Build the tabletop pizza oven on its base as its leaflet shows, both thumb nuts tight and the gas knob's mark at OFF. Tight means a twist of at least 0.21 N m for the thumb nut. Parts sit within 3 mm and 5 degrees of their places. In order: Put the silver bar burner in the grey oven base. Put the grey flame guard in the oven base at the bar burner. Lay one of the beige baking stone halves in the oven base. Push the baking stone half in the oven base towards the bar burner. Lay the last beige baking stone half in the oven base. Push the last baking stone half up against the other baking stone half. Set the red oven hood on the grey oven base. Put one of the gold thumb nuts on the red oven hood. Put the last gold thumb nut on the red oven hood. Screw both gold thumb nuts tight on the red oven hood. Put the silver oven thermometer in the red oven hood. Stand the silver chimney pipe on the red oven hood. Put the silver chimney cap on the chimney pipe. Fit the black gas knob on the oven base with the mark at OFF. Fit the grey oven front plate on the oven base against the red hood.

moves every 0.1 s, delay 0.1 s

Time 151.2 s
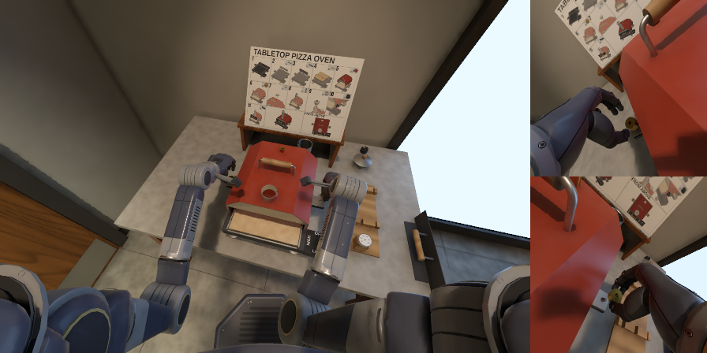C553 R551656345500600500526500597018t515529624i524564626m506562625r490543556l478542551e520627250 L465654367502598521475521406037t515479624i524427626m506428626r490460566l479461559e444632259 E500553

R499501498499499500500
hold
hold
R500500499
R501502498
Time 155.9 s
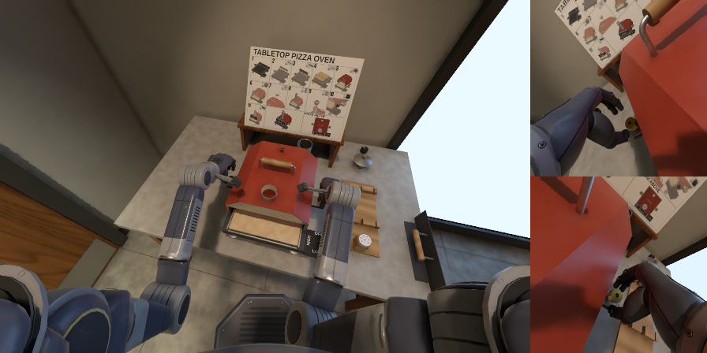C553 R552662344500600500525500597039t514520624i524574625m506575625r490541559l478540554e523628247 L465654367502598521475521406038t515480624i524426626m506427626r490460566l479461559e444632258 E500553

hold
R500496499500500501500i500499500m500499500r500499505l500500503 L500500500499500499500
R500488499m500499500r500500502l500500502 L500501501496500497500
R501485499501500504500r500500502l500500502 L500503502492501496500
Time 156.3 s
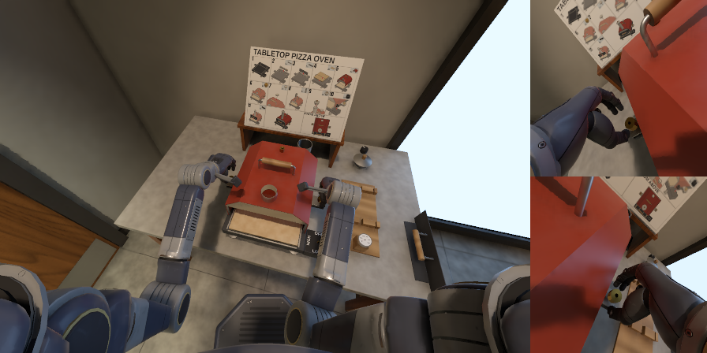C553 R551660344499600500525500597038t515520624i524573625m506574625r490540565l478540558e522628248 L465654367504598518475519405038t515480624i524426626m506427626r490460566l479461559e444632260 E500553

R501490499502500508500l501499502 L500504502490501494500
R501495499503500510500 L500504502489501493500
R500497499502500510500 L500503502490501494500
R501498499501500507500 L500502502492501495500
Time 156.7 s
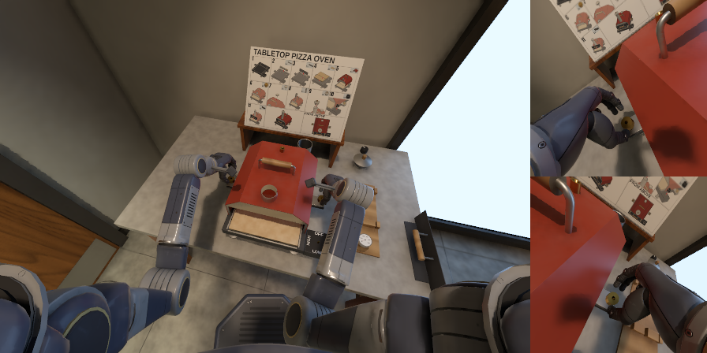C553 R551657344485599503525501597038t515520624i524573625m506573625r490540566l479539560e523628250 L465657367513599502475506403038t515480624i524426626m506427626r490460566l479461559e442630268 E500553

R500499499501500503500 L500502501494500496500
L499502500496500498500
L500500499498500499500
L500499499
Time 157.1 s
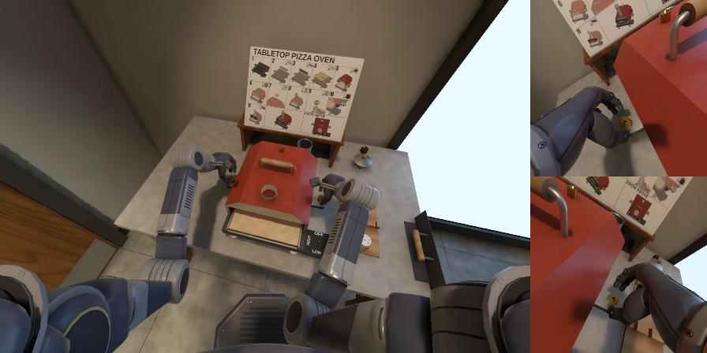C553 R551657344483598504525501597038t515520624i524573625m506573625r490540566l479539560e523628250 L465657368517598495474500403038t515480624i524426626m506427626r490460566l479461559e442629271 E500553

hold
hold
R501505499e498499500 L500506499
R501511499 L500513499
R501513499501501501500 L500515499
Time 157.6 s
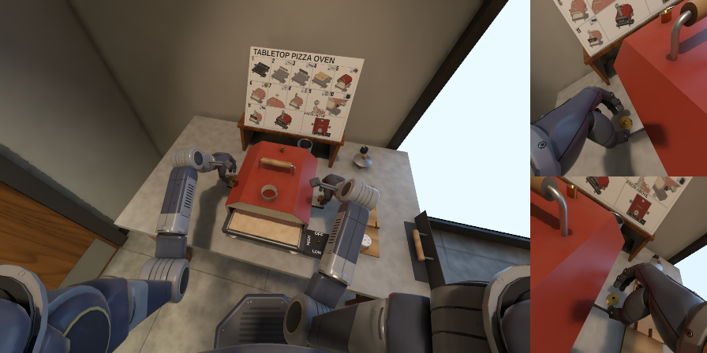C553 R551658344483598504525501597038t515520624i524573625m506573625r490540566l479539560e523628249 L465659368517598496474500403038t515480624i524426626m506427626r490460566l479461559e442629271 E500553

R500512499 L499512500500500501500
R491507502 L490505502
R481503503 L481500502
R484500494 L483499494
